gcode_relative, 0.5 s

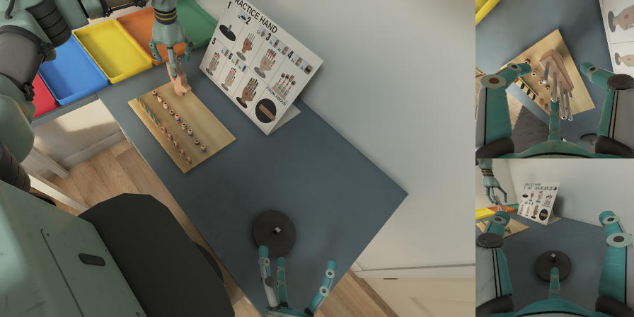R 356 -145 164, 76 64 0, 56 -66 -50, 142, tips 0 -82 147, 71 41 147, -71 41 147. L 497 528 143, 0 0 -100, 100 -1 0, 86, tips 0 53 147, 43 -25 147, -43 -25 147. Base. Camera 199 -54 690, 38 29 -88, 75 -65 11

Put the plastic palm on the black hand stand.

T1 G91 G1 X0.3 Y0.1 Z0.1
T2 G91 G1 X-0.3 Y-0.1 Z-17.6 A0.0 B0.0 C0.0 S80.2
T2 M100 (thumb) 0.0 -1.3 -0.4
T2 M100 (index) 0.5 0.3 -0.4
T2 M100 (middle) -0.5 0.3 -0.4
